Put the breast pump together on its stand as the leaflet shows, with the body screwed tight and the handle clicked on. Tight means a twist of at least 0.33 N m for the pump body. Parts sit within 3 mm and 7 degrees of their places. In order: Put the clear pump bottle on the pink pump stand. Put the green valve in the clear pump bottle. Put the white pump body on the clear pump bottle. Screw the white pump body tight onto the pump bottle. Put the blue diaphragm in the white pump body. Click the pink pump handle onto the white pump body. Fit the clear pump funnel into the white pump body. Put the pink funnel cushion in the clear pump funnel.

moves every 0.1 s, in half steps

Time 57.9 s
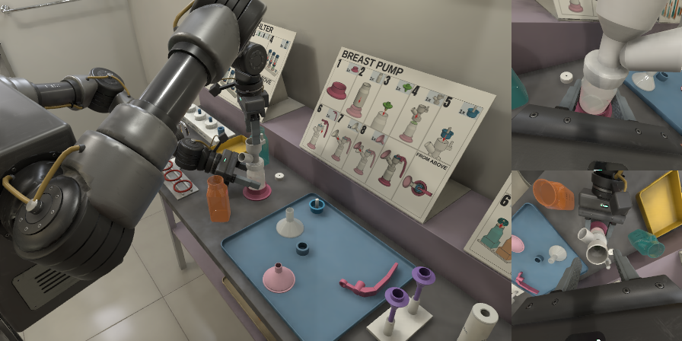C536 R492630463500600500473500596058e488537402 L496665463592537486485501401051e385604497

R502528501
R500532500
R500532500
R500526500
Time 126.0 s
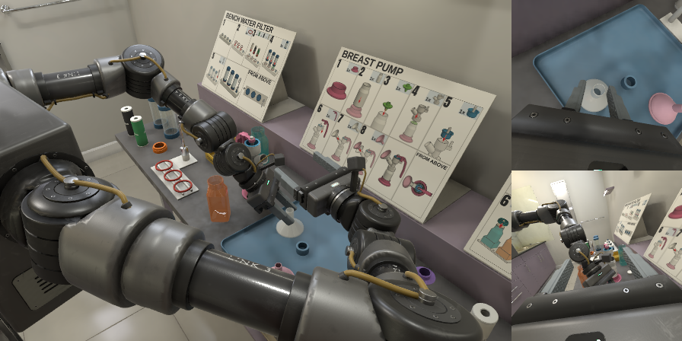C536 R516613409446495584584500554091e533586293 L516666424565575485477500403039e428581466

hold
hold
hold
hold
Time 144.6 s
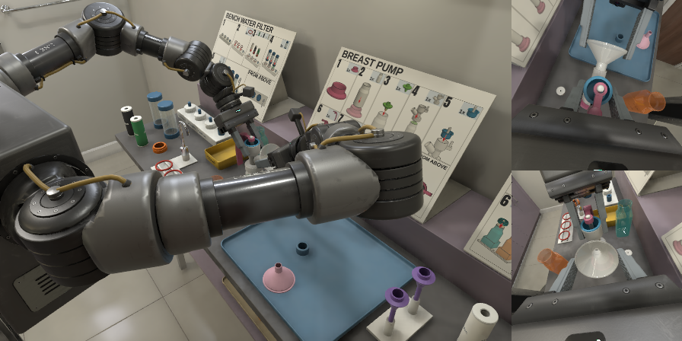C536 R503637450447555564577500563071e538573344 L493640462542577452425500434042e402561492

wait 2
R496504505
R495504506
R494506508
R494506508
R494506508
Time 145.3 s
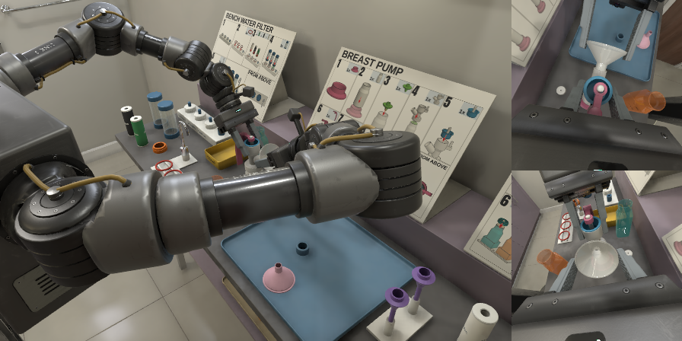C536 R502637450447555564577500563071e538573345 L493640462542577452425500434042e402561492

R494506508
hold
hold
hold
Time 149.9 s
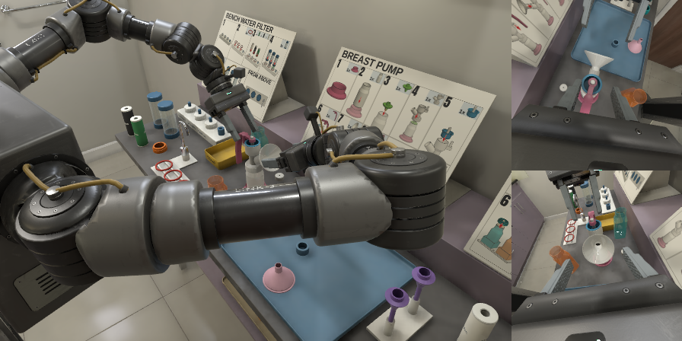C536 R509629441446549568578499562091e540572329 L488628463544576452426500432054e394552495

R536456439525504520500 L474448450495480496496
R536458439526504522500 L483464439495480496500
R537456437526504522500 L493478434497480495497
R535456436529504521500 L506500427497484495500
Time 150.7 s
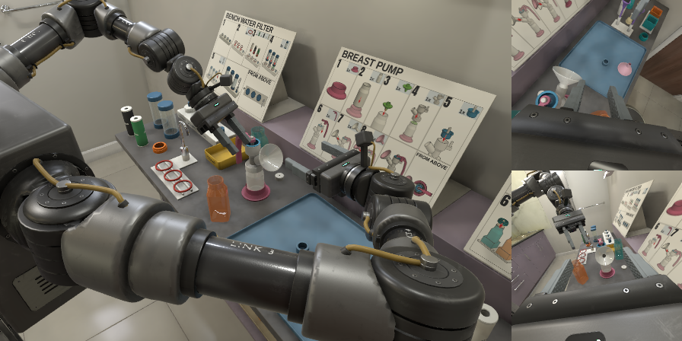C536 R523612415443507582582499557091e535582299 L487622437559571462445500416042e395550493

R512480476511500509500 L521532421498488496500e558520471
R505488488506500505500 L523530423498488496500e562518463
L524528424498486496495e563518459
L521532421498486496500e563524456
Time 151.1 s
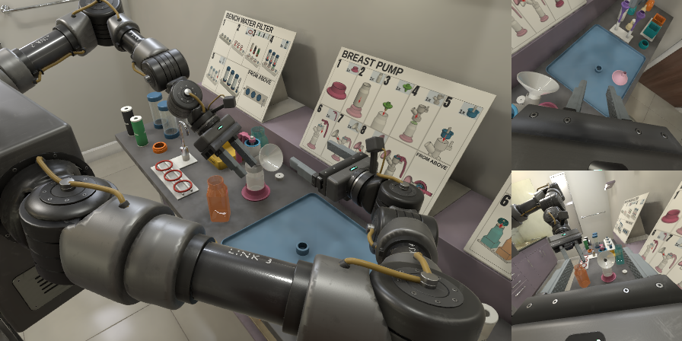C536 R524609412443500582582500557091e534583296 L491629422564569466453500412037e407555487

L521530421498486496500e564526452
L522534427498488496500e561526449
L523538428497490497500e560532446
L525542430498494499500
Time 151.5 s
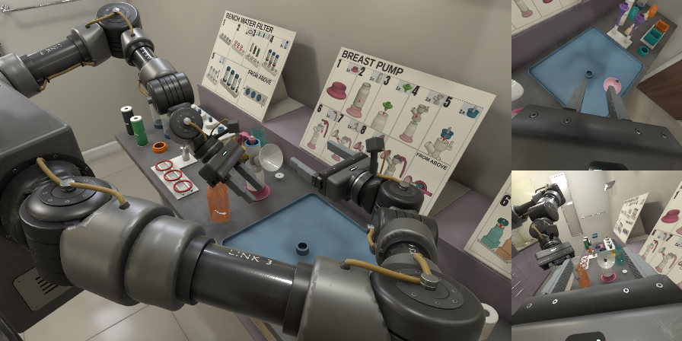C536 R524609412443500582582500557091e534583296 L495635407568567471460500408037e419560476

L524548431500496500500
L524550434501496498500
R500500500 L524552437
L524552440500498500500
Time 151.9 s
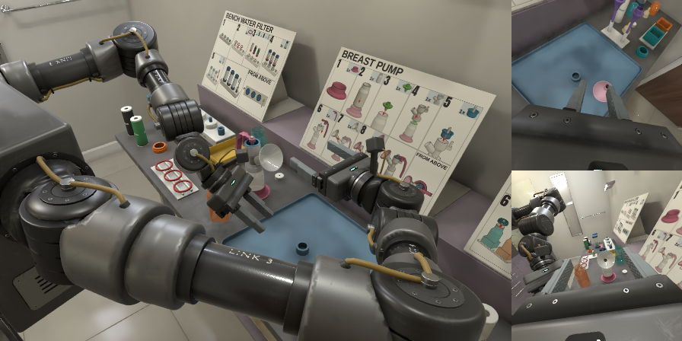C536 R524609412443500582582500557091e534583297 L500645394569567473463500407037e429569465

L522554443500498500500e533562452
L521552453e521572463
L518550463500498500500e510580475
L514540477e503568484
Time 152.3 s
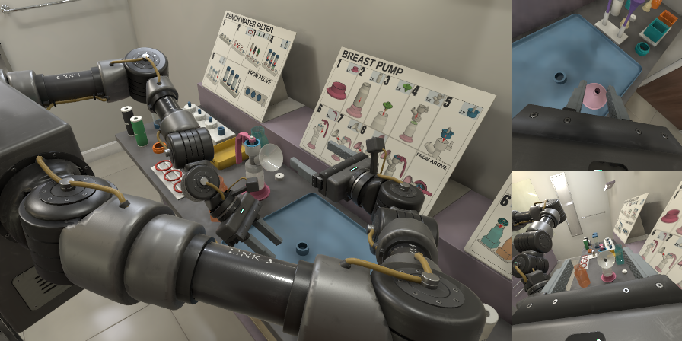C536 R525609412443500582582500557091e534583297 L504654385569567473464500407037e433582457

L506530487e498550493
L504514495e497528497
Le498510499
L500500500
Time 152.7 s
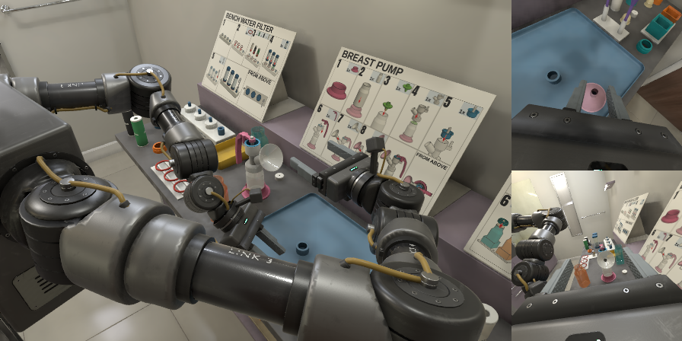C536 R524609412443500582582500557091e534583297 L505659383569567473464500407037e433589456

hold
hold
L500508500
L503518500
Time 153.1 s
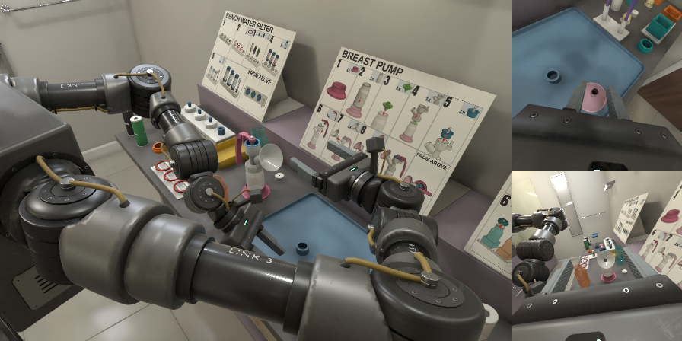C536 R525609412443500582582500557091e534583297 L506660383569567473464500407037e433589456

L503524500
L502524501e494530501
L503522500e492538501
L503520500e492536501
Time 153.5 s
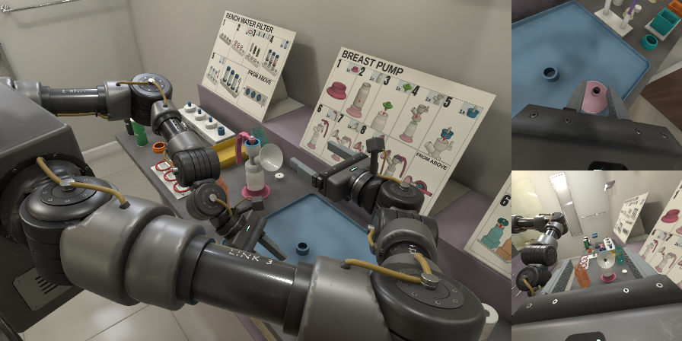C536 R525609412443500582582500557091e534583297 L506665383569567474464500407037e432594455

L503512500
hold
L500500500
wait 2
L498500499500500500470
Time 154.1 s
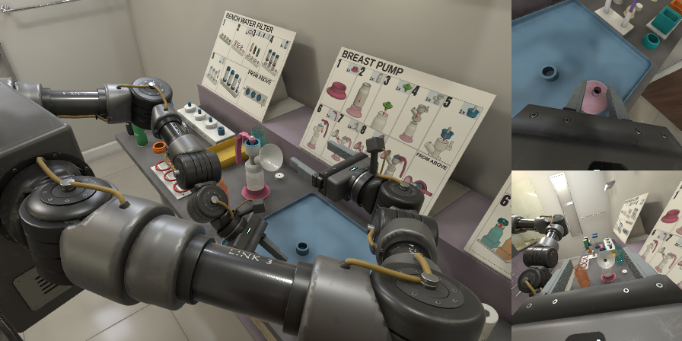C536 R525609412443500582582500557091e534583297 L507666383569567473464500407037e431597455

hold
hold
hold
hold
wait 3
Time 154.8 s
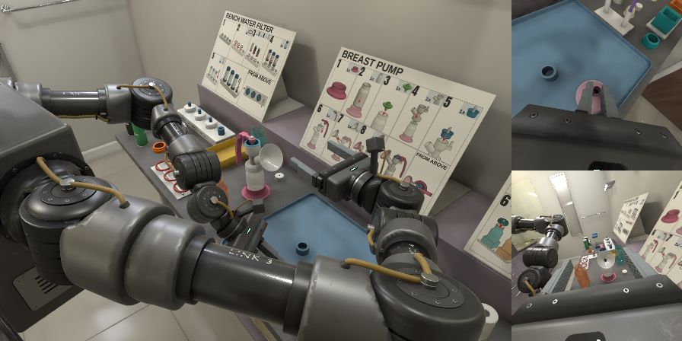C536 R525609412443500582582500557091e534583297 L506666382569567474464500407015e431597455

L497486503
L496470505
L497450510498498499500
L493442515494496501500
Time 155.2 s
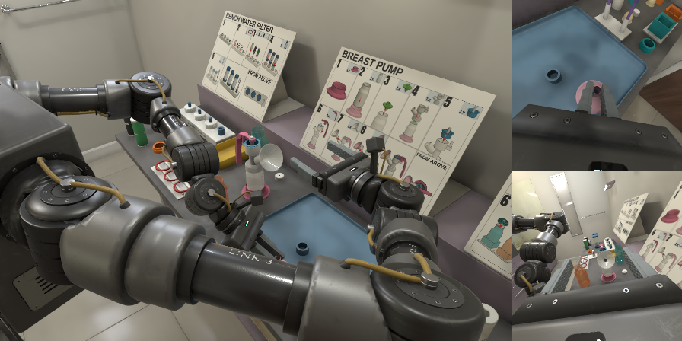C536 R525609412443500582582500557091e534583297 L506661383569567474464500407015e431594457

L491436524487494500500
L490438531482490500500
L489444538474486499500
L491450542470484498500
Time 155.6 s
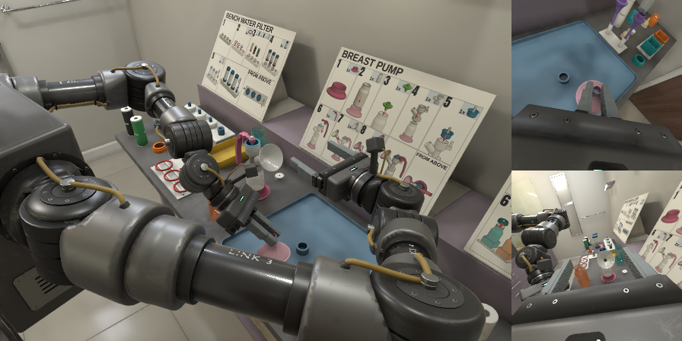C536 R525609412443500582582500557091e534583297 L504649389571564471471489405015e428589465

L490454544467482499500
L491456542467482499500
L491456545467482499500
L491454545467482499500
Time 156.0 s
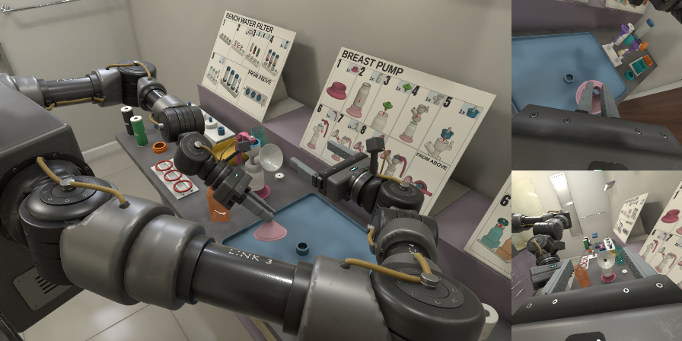C536 R525609412443500582582500557091e534583297 L502639398576556466483466407015e419592476

L490452546467480499500
L490452546466482500500
L490452546467482499500
L490450549467482499500
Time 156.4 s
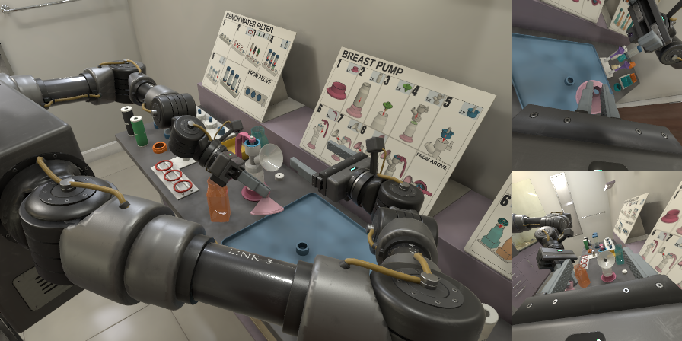C536 R525609412443500582582500557091e534583297 L501630407580548464495446416015e410593484

L490452546467482499500
L494456545467482499500e460500529
L498462537467482499500e466506522
L503466534467480499500
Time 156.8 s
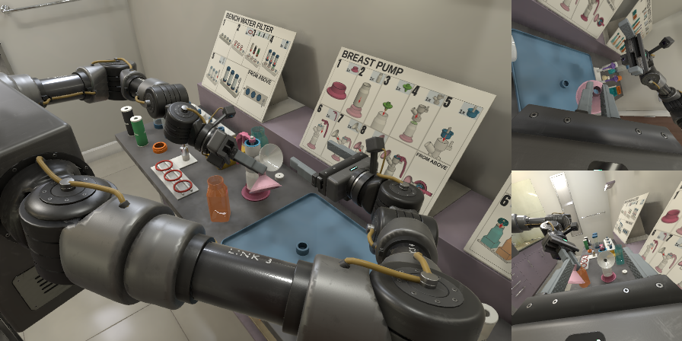C536 R524609412443500582582500557091e534583297 L500623415584541464503431428015e402594490

L509474526466480500500
L516480521466482500500
L520482517467482499500
L521484515469482500500
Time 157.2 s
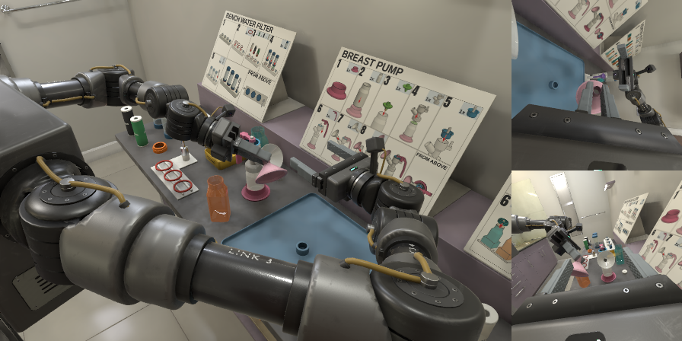C536 R525609412443500582582500557091e534583297 L503618419589533467512415448015e399599491

L524484515467480499500
L524484515467482499500
L523484514467482499500
L523484514469482500500
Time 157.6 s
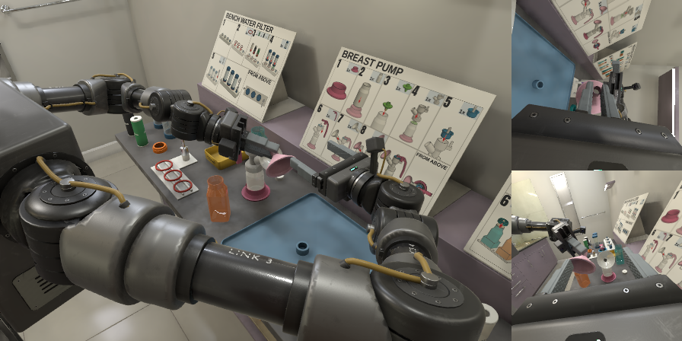C536 R524609412443500582582500557091e534583297 L508615422592526472517406470015e399605489

L523486514467480499500
L523486514467480499500
L521484515467480499500
L520484517469482500500
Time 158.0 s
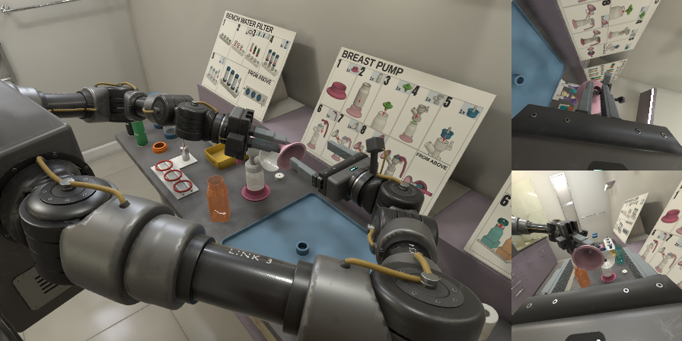C536 R525609412443500582582500557091e534583297 L512612425596521479520402494015e400610486

L518486515472484500500
L518490513476486498500
L514492509483490499500
L508496506487492500500
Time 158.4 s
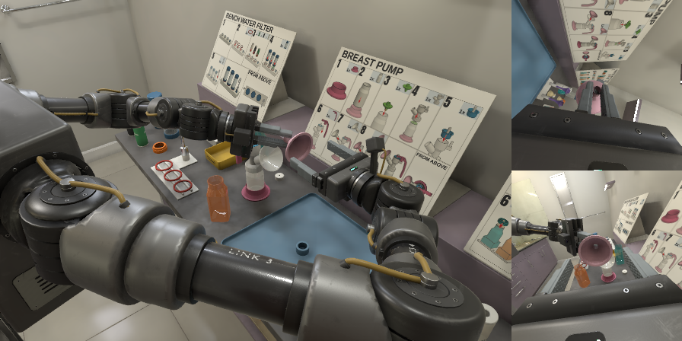C536 R525609412443500582582500557091e534583297 L515610427597518484519402510015e402614483

L503496505
hold
hold
hold
R495500506
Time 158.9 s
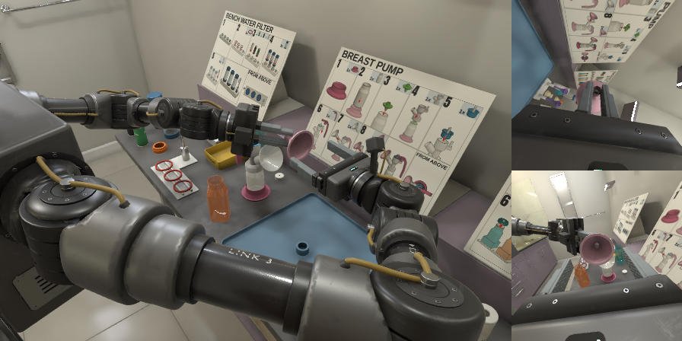C536 R525609412443500582582500557091e534583297 L516610428597517486519403513015e402615482

R490500512
R482500522502500501500
R478500526502500501497
R478500526
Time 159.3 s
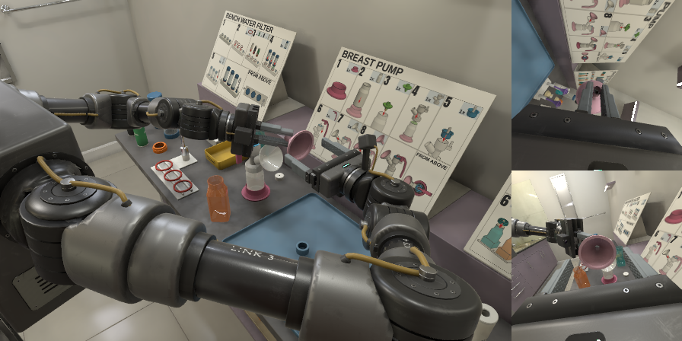C536 R522609415443499582582500557091e535584299 L516610428597518486519403513015e402614482

R481500523
R485500518
R488500511
hold
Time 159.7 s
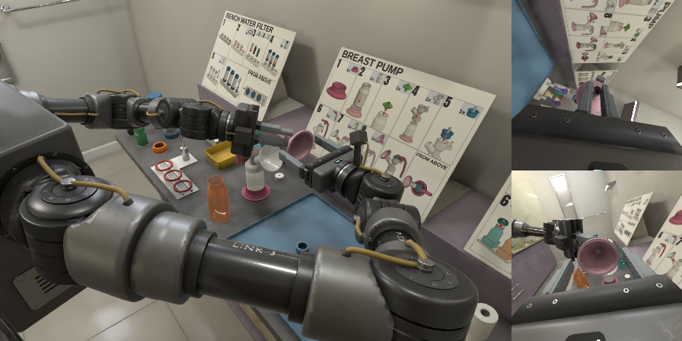C536 R519609419443499582582500557088e536585302 L516610428597518486519403513015e402614482

hold
hold
R499500502500498500496
R499500504500498500492
R499500507
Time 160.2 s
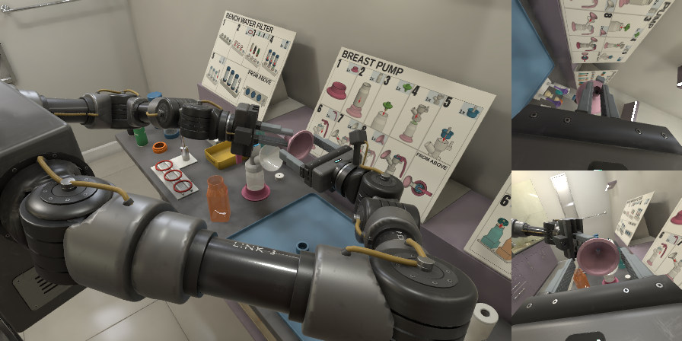C536 R518609420443499582582500557080e536585303 L516610428597518486519403513015e402614482

hold
R500500503
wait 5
R501500498500500500497
R503500497
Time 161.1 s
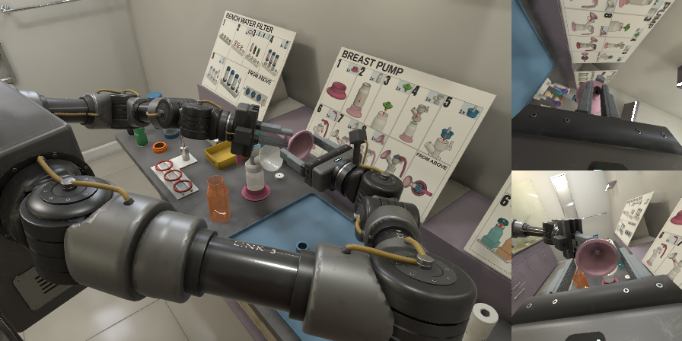C536 R519609420443499582582500557080e536585303 L516610428597518486519403513015e402614482

hold
R501498498
hold
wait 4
R500500500500500500482
